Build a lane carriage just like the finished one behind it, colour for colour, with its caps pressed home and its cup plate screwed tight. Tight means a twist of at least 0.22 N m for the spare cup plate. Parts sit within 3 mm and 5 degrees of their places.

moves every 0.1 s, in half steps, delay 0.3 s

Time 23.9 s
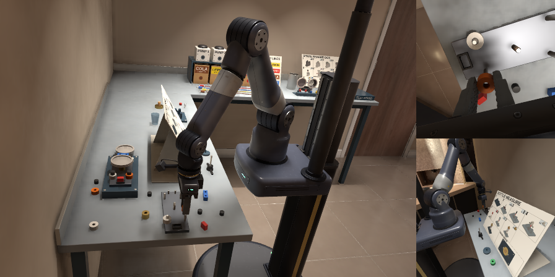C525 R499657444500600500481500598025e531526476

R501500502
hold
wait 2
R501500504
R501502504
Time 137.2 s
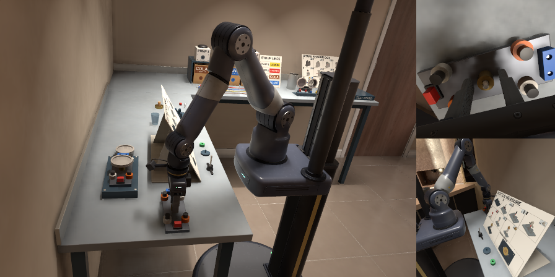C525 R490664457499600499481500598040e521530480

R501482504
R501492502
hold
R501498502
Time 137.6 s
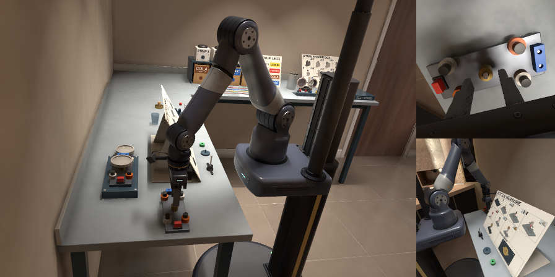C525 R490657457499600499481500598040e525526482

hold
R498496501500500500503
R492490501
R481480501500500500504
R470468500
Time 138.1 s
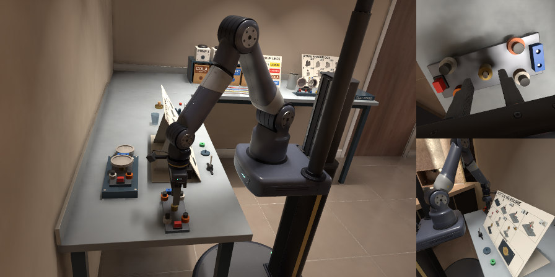C525 R490657457500600499481500598040e525525483

R454462502500500500507
R436464507
R424470513500500500506
R418476520
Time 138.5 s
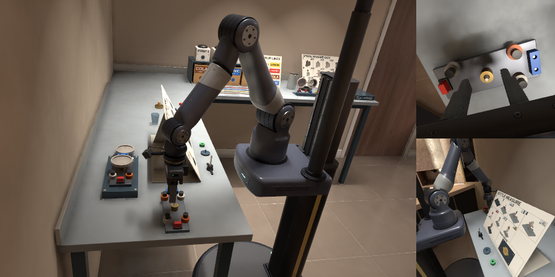C525 R486653457500600500481500598047e526524484

R418480520500500500506
R418482520
R419484524500500500506
R421484528
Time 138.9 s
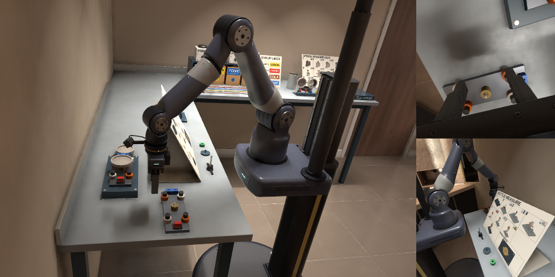C525 R470646460500600500481500598060e521526488

R425486541501500502505
R437488555
R452492571
R468494580
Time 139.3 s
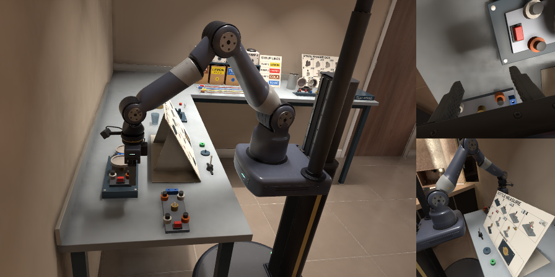C525 R452643464501600500481501598072e513532491

R480498584500500500505
R483500587
R485500587
R485500587
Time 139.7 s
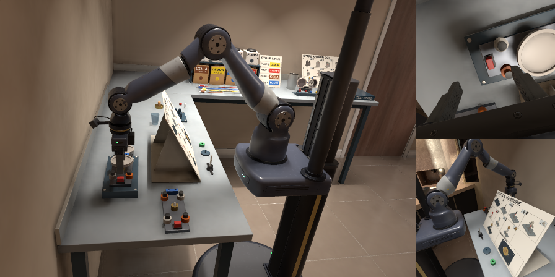C525 R441641479500600500481500598077e508534498

R485498587501500502504
R485498587
R485496587500500500503
R485498587
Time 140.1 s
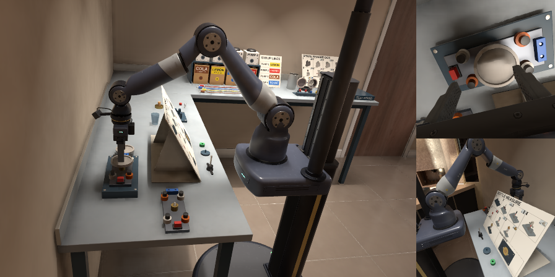C525 R437641498500600500481500598082e506534508

R485498587
R483498587
R485498587501500502504
R487498586
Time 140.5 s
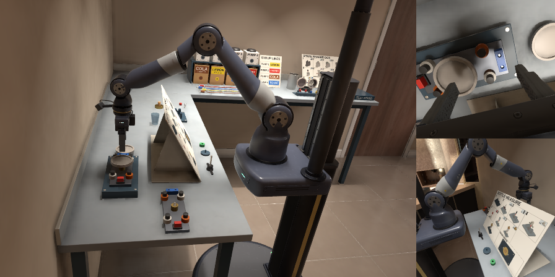C525 R434641517500600499481501598089e504536517

R485504580
R487518573
R489530557502500499503
R494542536
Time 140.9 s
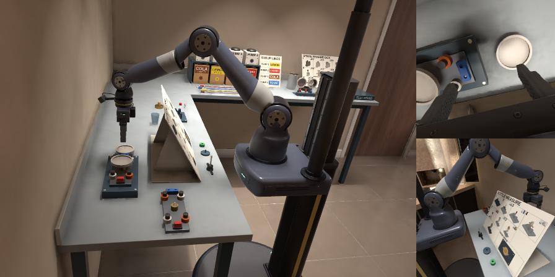C525 R430641536499600499481501598093e502539527

R499548520
R501546508
R503536501
R504530499
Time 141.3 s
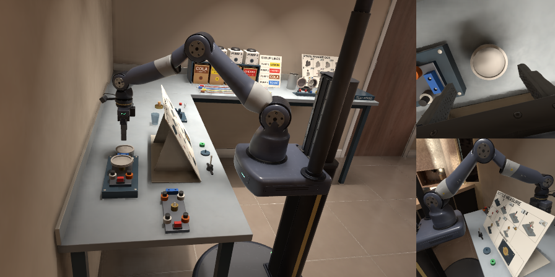C525 R427648549500600500480500598096e499546533

R502520499
R502512499
R502506499
hold
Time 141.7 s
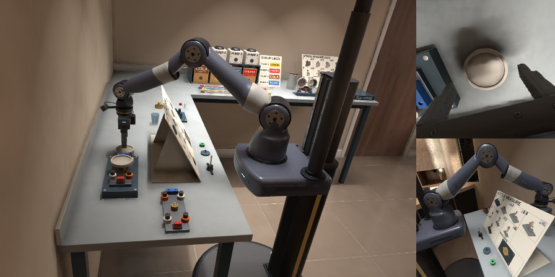C525 R427656550500600500481500598096e496550534

hold
hold
hold
hold
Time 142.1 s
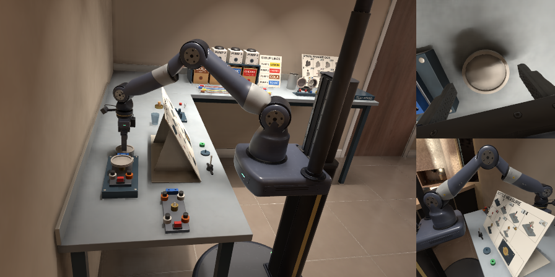C525 R427659550500600500481500598096e495552534

R502496499
hold
R502498499
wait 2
R502500499
R503504501
R503512501
R503516501
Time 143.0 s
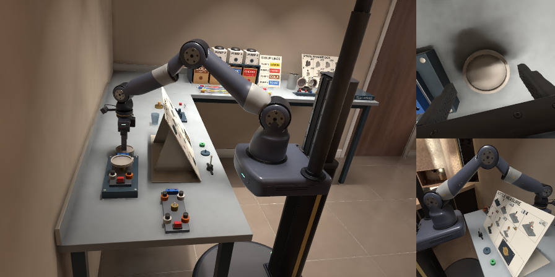C525 R427658549500600500481500598096e495552534

R503522501
R504524500
R504524500
R503518501
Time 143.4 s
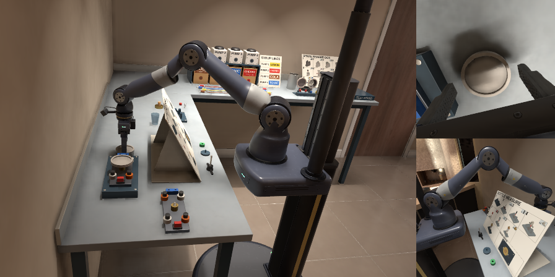C525 R427661550500600500481500598096e495553535

R501514502
R503506501
R502502499
hold
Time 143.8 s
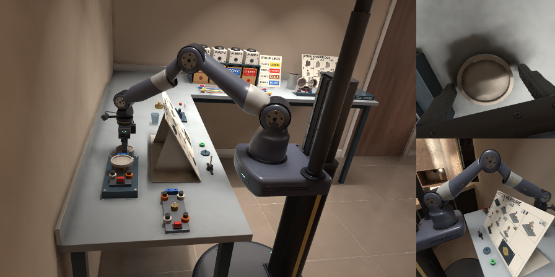C525 R428667550500600500481500598096e493556535

R502498499500500500460
R503498501500500500460
R503498501500500500460
R502498499498500501460
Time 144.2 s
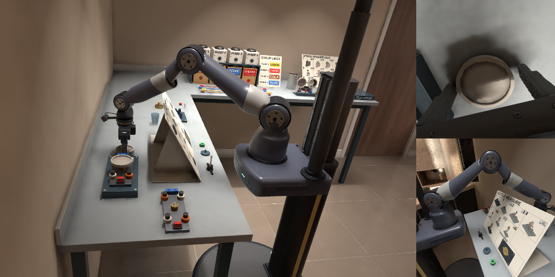C525 R427668550500600500481500598096e493557535

R502498499498500501490
R503498501500500500490
R503498501500500500490
R502498499
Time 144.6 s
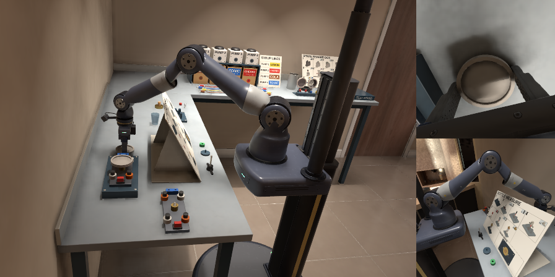C525 R427667550500600499481501598078e493557535

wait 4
R502492499
R502484499
R503474501
R503464501
R500448500
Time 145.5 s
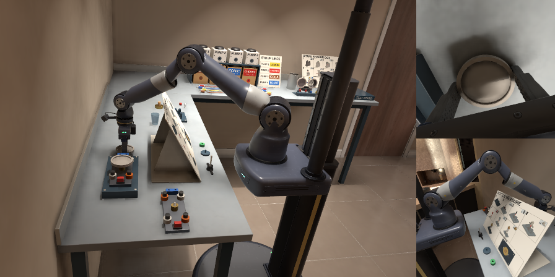C525 R427667550500600499481501598078e493557535

R500436500
R502428499
R503428497502498499500
R504428483500490500500
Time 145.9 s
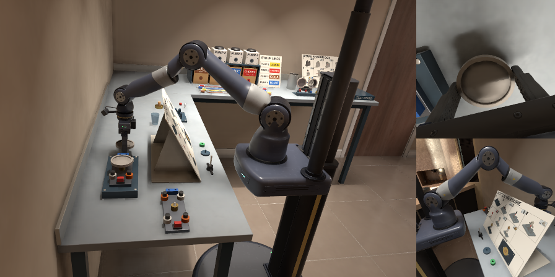C525 R427659550500600499481501598078e495552535

R507438467500482500500
R511458455500472500500
R514480446500466500500
R516492441500464500500
